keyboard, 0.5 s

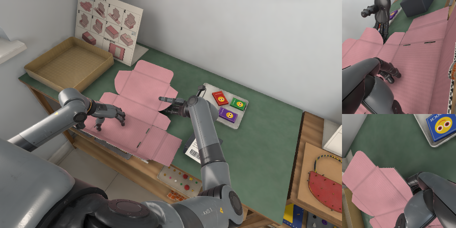R 17 679 559, -95 7 30, 21 84 49, 96, tips 16 -13 122, 29 108 123, 6 107 125, -18 107 121. L -214 754 470, -2 100 -1, -91 -2 -41, 83, tips 17 4 123, 28 -97 125, 6 -95 123, -17 -98 121. Base. Camera 773, 6 81 58, 100 -7 0

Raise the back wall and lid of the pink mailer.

R> a27 f5 s37 i16 q11 l8 x2 thumb 1 3 1 index -1 -6 2 middle 0 -3 0 ring 0 -2 0 L> z2 middle 0 -3 1
